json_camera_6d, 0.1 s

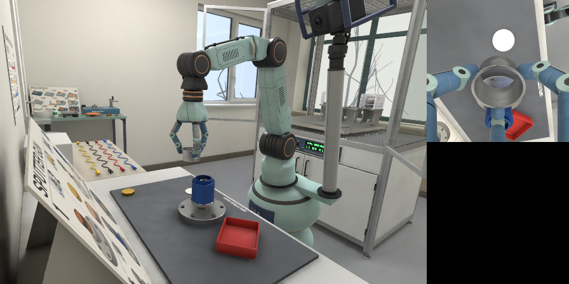R -67 26 757, -5 97 22, 98 9 -18, 51, tips 0 -33 146, 29 17 146, -29 17 146. Base. Camera 351, 5 -97 -23
{"arm": {"position": [-0.067, 0.026, 0.757], "rotation": [0.195, -0.209, 0.958, 0.980, 0.089, -0.180], "gripper": 0.051, "thumb": [0.000, -0.033, 0.146], "index": [0.029, 0.017, 0.146], "middle": [-0.029, 0.017, 0.146]}, "base": [0.000, 0.000, 0.000]}

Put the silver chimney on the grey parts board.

{"arm": {"position": [-0.084, 0.039, 0.804], "rotation": [0.354, -0.200, 0.914, 0.934, 0.123, -0.335], "gripper": 0.036, "thumb": [0.000, -0.018, 0.141], "index": [0.011, 0.006, 0.138], "middle": [-0.011, 0.006, 0.138]}, "base": [0.000, 0.000, 0.000]}
